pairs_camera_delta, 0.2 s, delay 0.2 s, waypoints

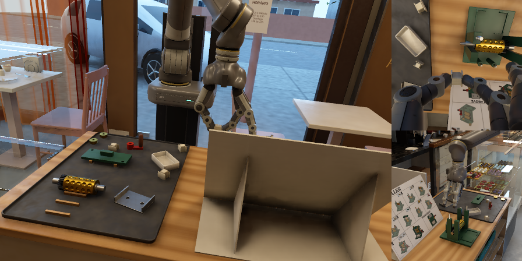R 64 -18 777, -9 92 38, 99 12 -7, 17, tips 0 -21 175, 30 97 176, 0 19 177, -30 94 176. Base. Camera 464, 9 -92 -39

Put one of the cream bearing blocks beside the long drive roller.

position x=+112 y=-27 z=+13 rotation rx=+0.1 ry=+0.1 rz=-0.2 grip=-15 thumb thumb_x=+0 thumb_y=+15 thumb_z=-6 index index_x=+0 index_y=+0 index_z=+0 middle middle_x=+0 middle_y=-25 middle_z=-11 ring ring_x=+0 ring_y=+0 ring_z=+1 | base forward=+0 left=+0 turn_left=+0.1
